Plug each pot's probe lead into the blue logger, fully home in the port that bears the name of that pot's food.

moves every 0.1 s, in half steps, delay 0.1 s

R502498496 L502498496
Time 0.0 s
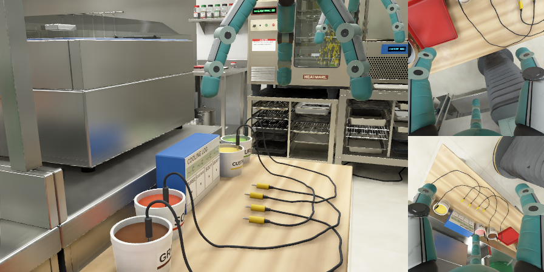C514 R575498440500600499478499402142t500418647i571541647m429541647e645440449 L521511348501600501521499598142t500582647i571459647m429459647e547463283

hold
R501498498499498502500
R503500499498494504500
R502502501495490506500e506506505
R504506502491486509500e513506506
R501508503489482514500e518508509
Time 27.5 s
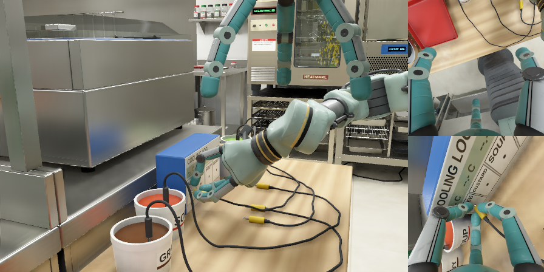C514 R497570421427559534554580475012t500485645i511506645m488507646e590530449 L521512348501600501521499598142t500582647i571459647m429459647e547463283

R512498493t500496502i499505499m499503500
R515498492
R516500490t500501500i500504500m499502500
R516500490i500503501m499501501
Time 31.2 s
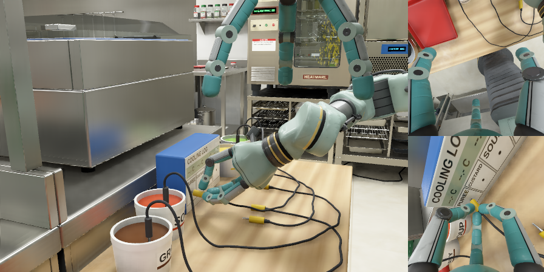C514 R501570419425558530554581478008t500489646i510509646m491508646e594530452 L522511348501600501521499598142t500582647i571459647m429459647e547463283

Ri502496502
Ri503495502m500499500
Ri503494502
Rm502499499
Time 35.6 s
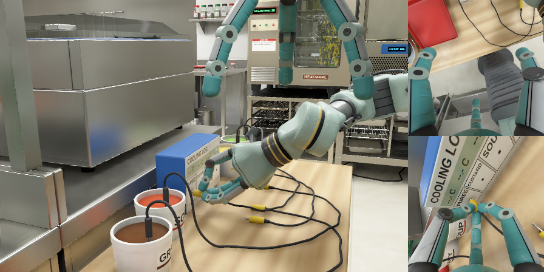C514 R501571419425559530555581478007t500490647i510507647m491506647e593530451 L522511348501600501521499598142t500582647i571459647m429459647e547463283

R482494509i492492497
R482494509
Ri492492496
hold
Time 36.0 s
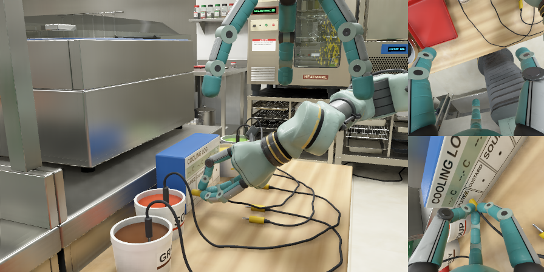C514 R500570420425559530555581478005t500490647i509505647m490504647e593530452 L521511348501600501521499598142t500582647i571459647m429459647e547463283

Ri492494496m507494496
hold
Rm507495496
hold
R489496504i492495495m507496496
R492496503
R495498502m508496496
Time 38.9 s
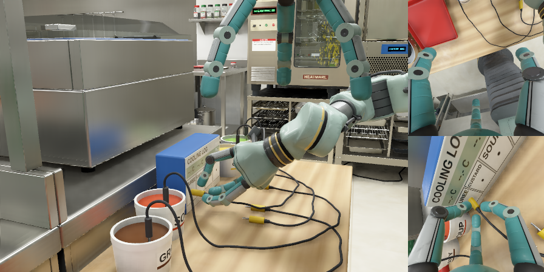C514 R501570419424558531554582479020t500482647i515509646m484509647e594531452 L521511348501600501521499598142t500582647i571459647m429459647e547463283

R515468492
R520468492
R517474493
hold
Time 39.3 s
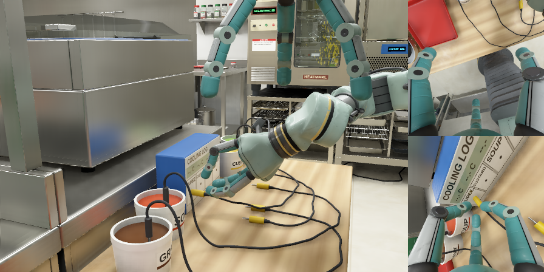C514 R504565418424558531553582479020t500482647i515509646m484509647e594529453 L521511348501600501521499598142t500582647i571459647m429459647e547463283

hold
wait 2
R508496502
R515492505
R526492510
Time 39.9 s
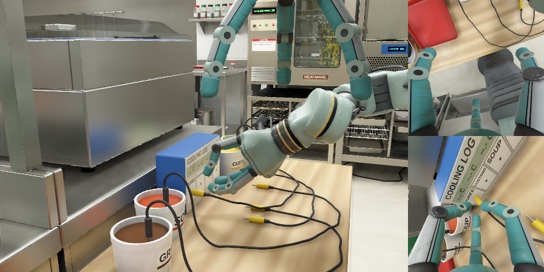C514 R504564418424558531553582479020t500482647i515509646m484509647e595528453 L521511348501600501521499598142t500582647i571459647m429459647e547463283

R533490514
R543492521
R549492528
R558496537
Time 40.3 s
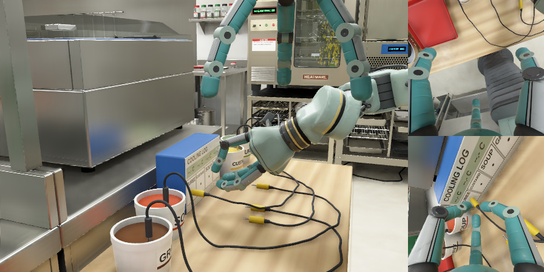C514 R509563421424558530553582479020t500482647i515509646m484509647e599527457 L521511348501600501521499598142t500582647i571459647m429459647e547463283

R562498541
R567500546
R568504548
R567506550
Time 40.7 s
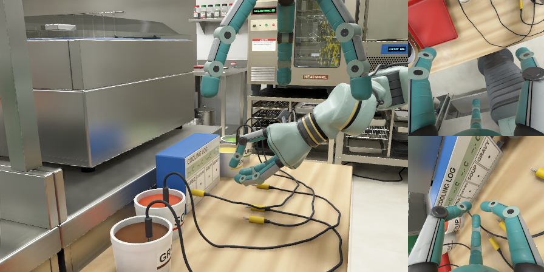C514 R519563428424558530553582479020t500482647i515509646m484509647e609526464 L521511348501600501521499598142t500582647i571459647m429459647e547463283

R567510550
R563512548
R559516544
R549520541
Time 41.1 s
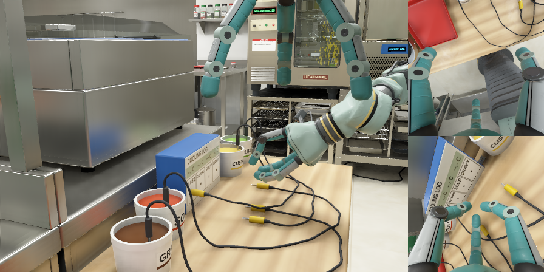C514 R530565437424558531553582479020t500482647i515509646m484509647e622525470 L521511348501600501521499598142t500582647i571459647m429459647e547463283

R542524536
R533524532
R525524526
R517522519
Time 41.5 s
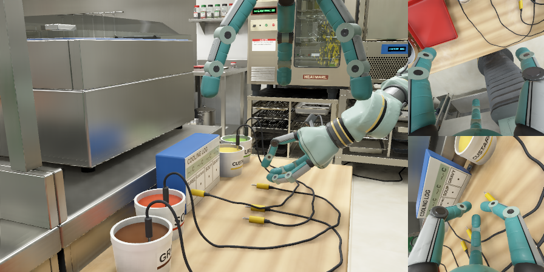C514 R536569443424558531553582479020t500482647i515509646m484509647e632524473 L521511348501600501521499598142t500582647i571459647m429459647e547463283

R510524516
R505522512
R500520509
R498518504
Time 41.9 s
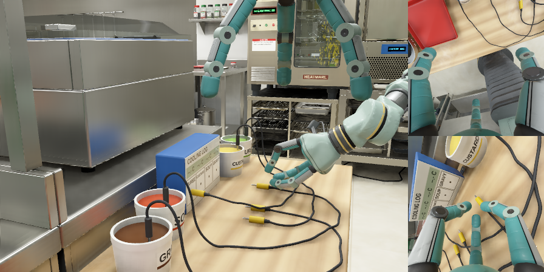C514 R539574447424558531553582479020t500482647i515509646m484509647e636524474 L521511348501600501521499598142t500582647i571459647m429459647e547463283

R496514503e492500498
R496512503
R496508500
hold
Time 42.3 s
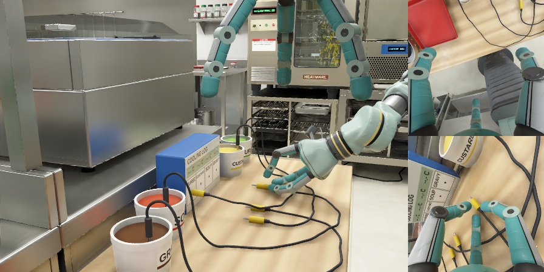C514 R538577448424558531554582479020t500482647i515509646m484509647e635524473 L521511348501600501521499598142t500582647i571459647m429459647e547463283

hold
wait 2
R501498498
R499500497500498500500t500503500i497498500m503498500
Rt500508496i491495495m510494495
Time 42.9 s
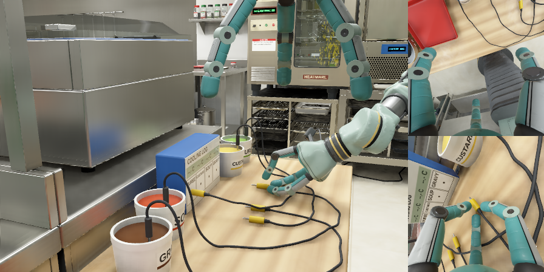C514 R538578448424558531553582479020t500482647i515509646m484509647e635525473 L521511348501600501521499598142t500582647i571459647m429459647e547463283

R499500497t500518491i480488487m521488487
R501500498t500525485i472483478m529483477
R502500496t500524484i470484473m530484472
R502500496i470485473m531485472
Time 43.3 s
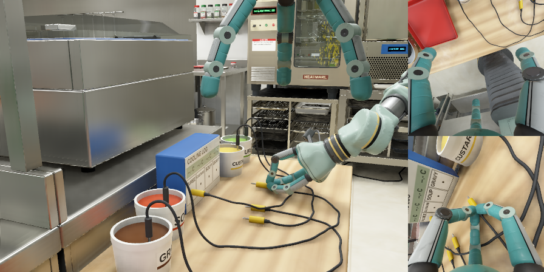C514 R537579448424558530554582479000t500495641i508502642m492502642e635525473 L521511348501600501521499598142t500582647i571459647m429459647e547463283

Rt500520485
Rt500519486i470485474m530486473
Ri470485473
Rt500520485m531485472
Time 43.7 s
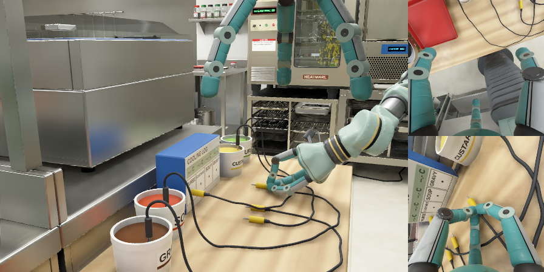C514 R537579448424558530554582479000t500495641i508502642m492502643e635525473 L521511348501600501521499598142t500582647i571459647m429459647e547463283

Ri470485472m531485471
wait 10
R501494498t500518486i471486475m529486474
R501492498t500507495i483493489m518493488
R501490498t500490503i502504501m498504501
R501490498t500483505i511509504m489509504
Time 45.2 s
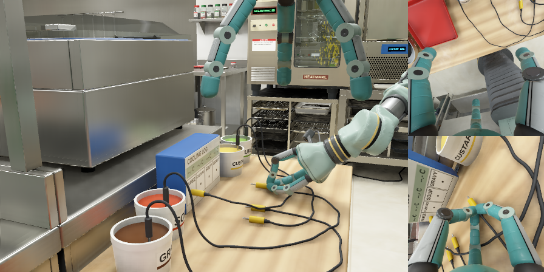C514 R537579448424558530554582479000t500495642i508502642m492502643e635525473 L521511348501600501521499598142t500582647i571459647m429459647e547463283

R498492499i512510504m488510504
R496494500i509506503m491506503
R490496502
R488496503
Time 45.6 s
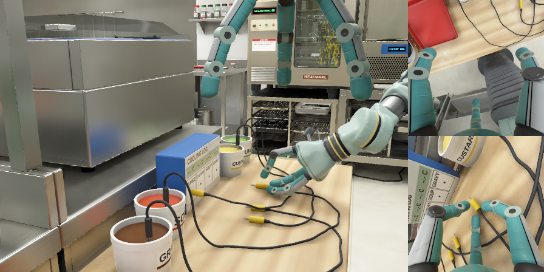C514 R537578448424558530554582479026t500479646i518511646m482510646e635525473 L521511348501600501521499598142t500582647i571459647m429459647e547463283

R485498504
R485498504
R488498501
Rm500501500
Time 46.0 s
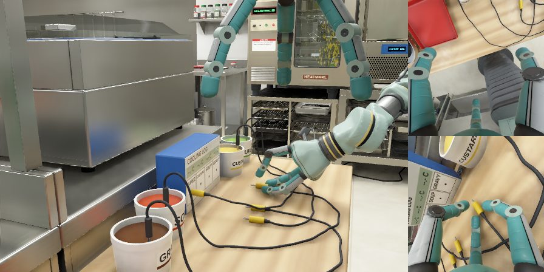C514 R534578449424558530554582479028t500478647i519511646m481510647e633525473 L521511348501600501521499598142t500582647i571459647m429459647e547463283

R498498499i501501501
hold
hold
R503498499500502500500
R503498499500504500500t500504500i498499500m503499500
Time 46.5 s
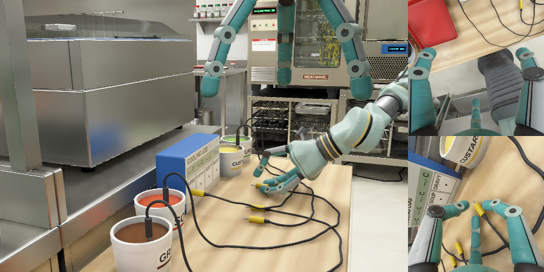C514 R534578449424558530554582479028t500478647i519510647m481510646e632525473 L521511348501600501521499598142t500582647i571459647m429459647e547463283

R503500499t500508496i489494495m510495495
Rt500518491i478488487m522488487
R501500498t500525486i469483477m530483478
R501500498t500524485i469484473m531483474
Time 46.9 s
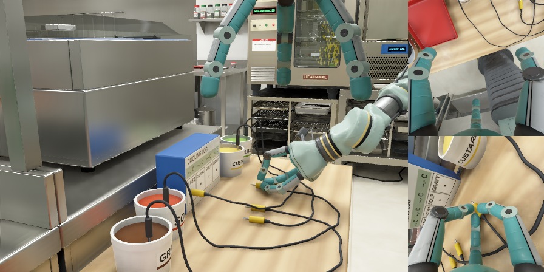C514 R534578450425558531553582478005t500492640i511502642m489503642e632525473 L521511348501600501521499598142t500582647i571459647m429459647e547463283

Rt500515490
Rm531487473
Rt500511493i470489476m529488476
Rt500486510i504508506m495507506
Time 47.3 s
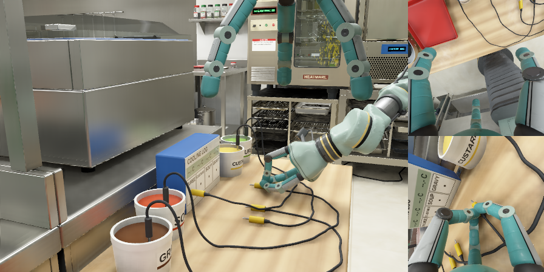C514 R534578450424558531553582478000t500499637i509499641m492500641e632525472 L521511348501600501521499598142t500582647i571459647m429459647e547463283

Rt500493506i493502499m506501499
Rt500487508i502508504m497507504
Ri503505502m498505502
Ri503506502m497506502
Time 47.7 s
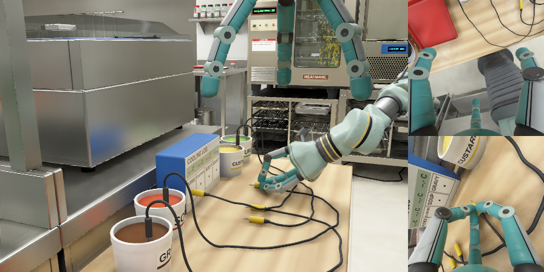C514 R534578450424558531553582478007t500489645i511502645m489503645e632525472 L521511348501600501521499598142t500582647i571459647m429459647e547463283

Ri502507502m498505502
Rm499504501
Ri500504501
Ri500504501m499503501
Rt500503499i496499499m503499499
R502500496t500509496i488494494m512494494
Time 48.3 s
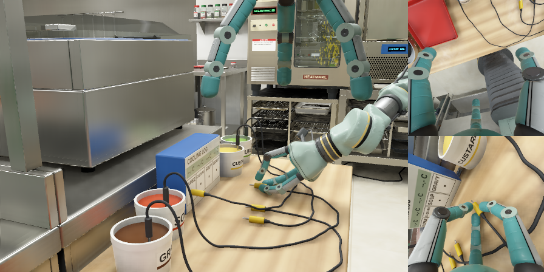C514 R534578450424558531553582478014t500485646i514507647m487507646e632525472 L521511348501600501521499598142t500582647i571459647m429459647e547463283

Rt500516492i479489487m521488487
Rt500516491i477488484m523488484
Rt500493504i500503501m500503501
Rt500489506i501506503m498506503
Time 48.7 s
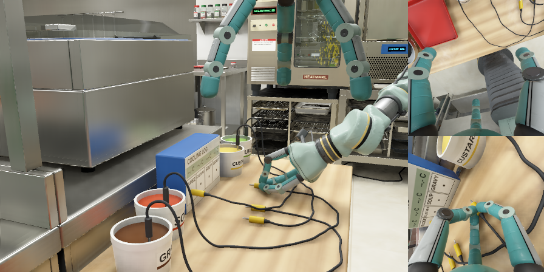C514 R534579450425558531553582478001t500496642i510502644m490502644e632526472 L521511348501600501521499598142t500582647i571459647m429459647e547463283

R503498499t500488506i502506503m498507503
Rt500496501i500506502m499506502
Rt500501499i499505501m501505501
hold
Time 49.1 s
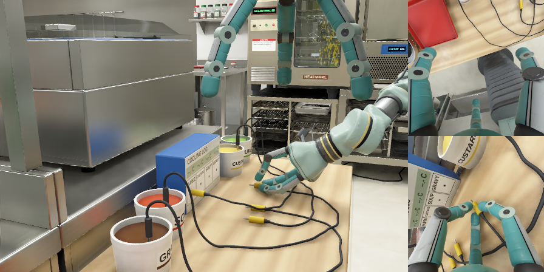C514 R534579450424558531553582478013t500485647i513506647m487506647e632526472 L521511348501600501521499598142t500582647i571459647m429459647e547463283

Ri498504500m502504500
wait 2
R501496498i498504499m503504500
R501490498i497504499
R501484498m503503499
R501480498m503502499
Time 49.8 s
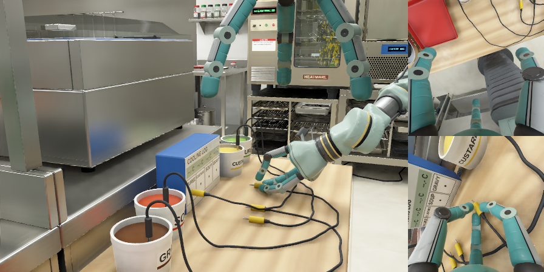C514 R534578450424558531553582478014t500487646i513509647m487509648e632525473 L521511348501600501521499598142t500582647i571459647m429459647e547463283

R499478497i497500499
R495476497m504499499
R491476496500500500500i497498498m504498498
R487476494i496497498m504497498
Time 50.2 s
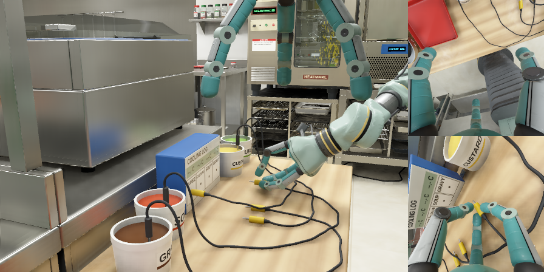C514 R533575450425558531553582478015t500487646i513510647m487510648e632524473 L521511348501600501521499598142t500582647i571459647m429459647e547463283

R482476491m504497498
R476478486i496497499
R469480481m505498498
R464482478i495498498m505498498
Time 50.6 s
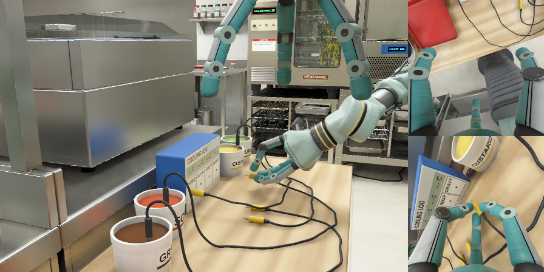C514 R530572448425558531554581478013t500487646i513508647m488508647e629523472 L521511348501600501521499598142t500582647i571459647m429459647e547463283

R459484474i495498498m505498498
R456486472m505498498
R455490474
R456494476i494499498m505498498
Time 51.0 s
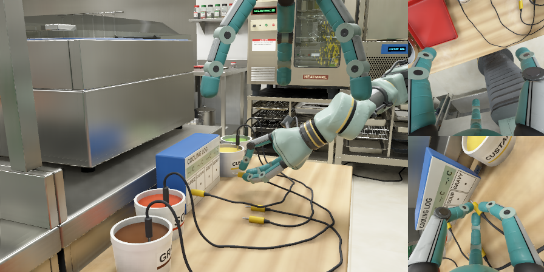C514 R523570444425558531554581478012t500487646i513506647m488507647e622524470 L521511348501600501521499598142t500582647i571459647m429459647e547463283

R459496480500502500500
R462496482
R469498485
R475498492i494499497
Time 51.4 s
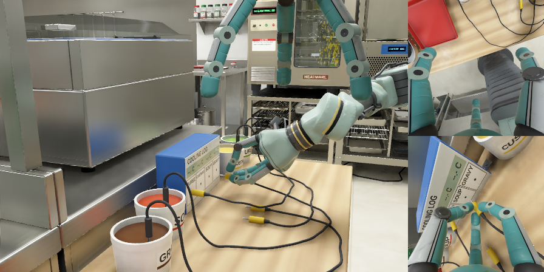C514 R516570441425558531554581477011t500487646i512506647m488506647e615526467 L521511348501600501521499598142t500582647i571459647m429459647e547463283

R482500496
R487498500i494500497m506499497
R492498498
Rm506500497
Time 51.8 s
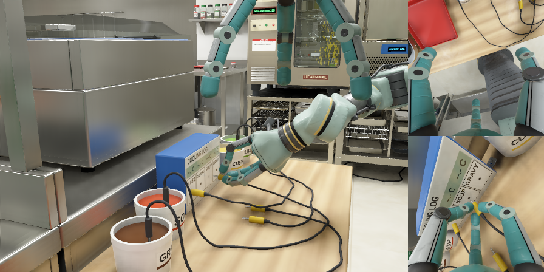C514 R512570441425558531554581477011t500487646i512506646m488506647e612526465 L521511348501600501521499598142t500582647i571459647m429459647e547463283

R499496497501500498500
Rm506500498
hold
R504498497
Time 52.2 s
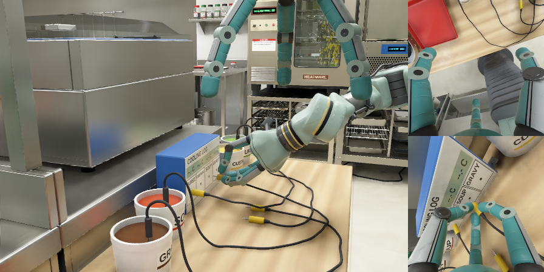C514 R512570441425559531554581477011t500487646i512506646m488507646e611526465 L521511348501600501521499598142t500582647i571459647m429459647e547463283

Rm507500498
Ri493500498
R501496498498500499500
R498496499497500496500m507499497
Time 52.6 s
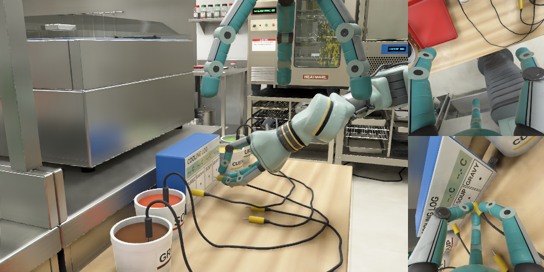C514 R512570441426559532554581477012t500487646i512507647m488507647e611526465 L521511348501600501521499598142t500582647i571459647m429459647e547463283

R496494500498500495500
hold
R496496500i493499497m507498497
R496496500
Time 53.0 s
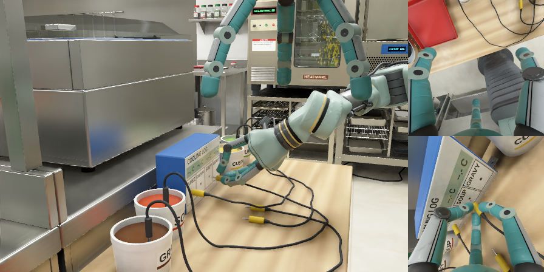C514 R511570441427561531556579477012t500487646i512507647m488507647e610525465 L521511348501600501521499598142t500582647i571459647m429459647e547463283

R495498502
R496496500
R496496500i493498497
R494496499m508498497
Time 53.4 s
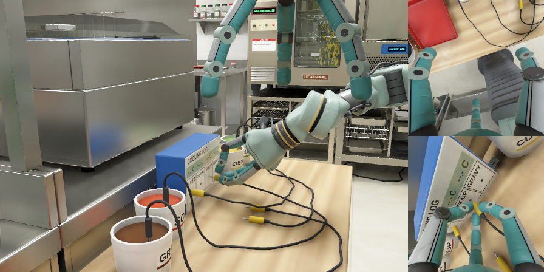C514 R510570442427561531556579477012t500487646i512507647m488507647e610525464 L521511348501600501521499598142t500582647i571459647m429459647e547463283

R496496500
R496496500
R495496502i492499497
R493496501
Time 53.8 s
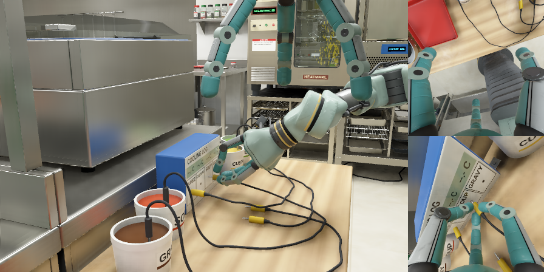C514 R509570442427561531556579476011t500487646i512507647m488507647e609525464 L521511348501600501521499598142t500582647i571459647m429459647e547463283

R493496501
R493496501i492498496
R493496501
R495496502
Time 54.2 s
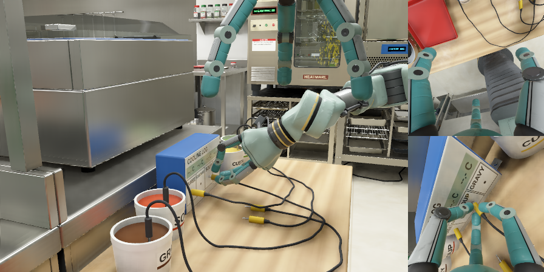C514 R508570442427561531557579477011t500487646i512507647m488507647e609525464 L521511348501600501521499598142t500582647i571459647m429459647e547463283

Rm507497496
Ri492497497
hold
hold
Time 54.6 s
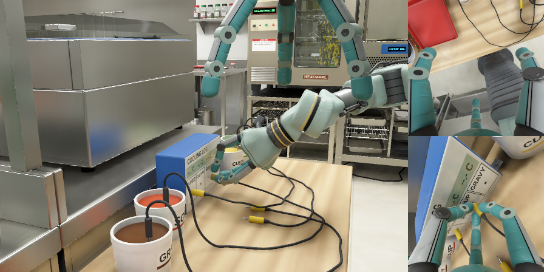C514 R508570442427561531557579477011t500487646i512508646m488507646e608525464 L521511348501600501521499598142t500582647i571459647m429459647e547463283

Rm508498497
Ri492496497
R502496496
R504496495t500495500i497499497m503500497
R506496496i498500496m502501497
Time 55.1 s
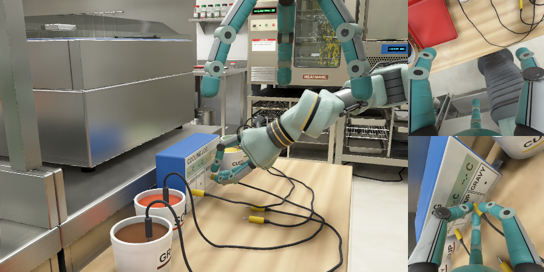C514 R508570442427561531557579477011t500486646i512507647m488507646e608525464 L521511348501600501521499598142t500582647i571459647m429459647e547463283

R509498495i499501497m501502498
R512500493501500503500i499501498m500502499
R515502492502498505500i500502499
R516502490i500502500m499502500
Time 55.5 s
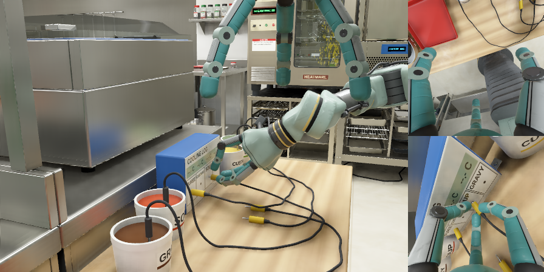C514 R509570442427560531556580477016t500482646i512507644m487508645e609525464 L521511348501600501521499598142t500582647i571459647m429459647e547463283

R515502492502498505500i501502501
R512500493503498504500i502502502m497501501
Ri503501502m497500502
hold
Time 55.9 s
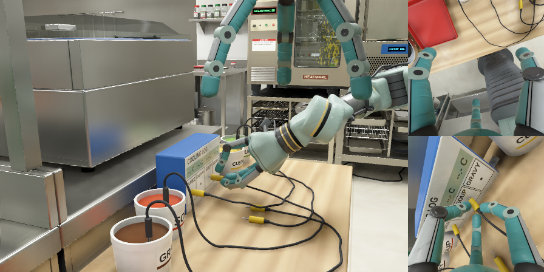C514 R511571441425558531554581478019t500482646i514509645m486509645e611527465 L521511348501600501521499598142t500582647i571459647m429459647e547463283

Ri502500501
Rt500502500i499499500m502499500
Rt500507497i492495496m509495496
Rt500502500i498499500m502499500
Rt500508497i491494495m510494495
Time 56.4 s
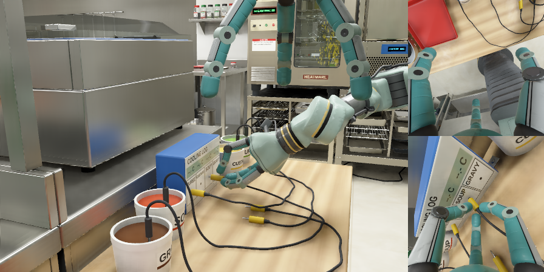C514 R511571441425558531554581479011t500486645i511507644m489507645e611527465 L521511348501600501521499598142t500582647i571459647m429459647e547463283

Rt500514493i483490489m517490489
Rt500523485i473484478m527484477
Rt500524482i468483470m532483469
Rt500522484i469484471m531484470
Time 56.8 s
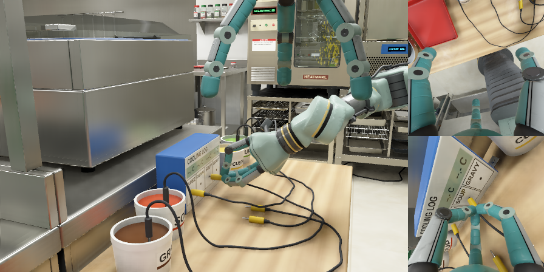C514 R511571441425558531554581479000t500494641i508503642m493502642e611527465 L521511348501600501521499598142t500582647i571459647m429459647e547463283

Rm531484472
hold
Rm531484471
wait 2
Rt500516489i474486478m526486478
